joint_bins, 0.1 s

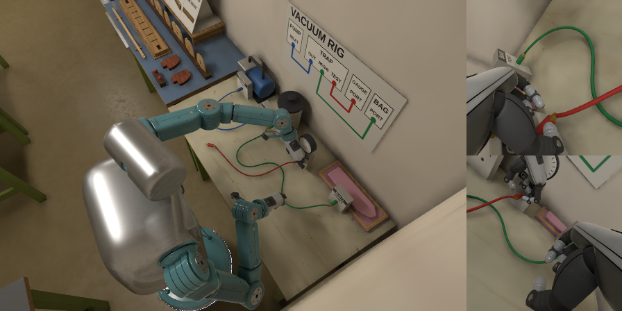R joints 29 21 -38 138 2 -107 42, 432 -127 93, 12 1 -99, 99 2 12, 14, tips 17 26 106, 17 68 108, 6 43 74. L joints 86 7 -85 42 107 -55 -67, 635 11 53, 18 1 -98, -4 100 0, 17, tips 17 -24 107, 17 -68 108, 7 -45 68. Torso joints 277. Base. Camera 172 -425 1179, 19 46 -87, 88 -48 -6

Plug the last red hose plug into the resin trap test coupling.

128 128 128 128 128 128 128 37 128 128 128 128 128 128 128 128 128 129 133 127 139 126 129 135 40 128 128 128 128 128 128 128 128 128 128 128 128 128
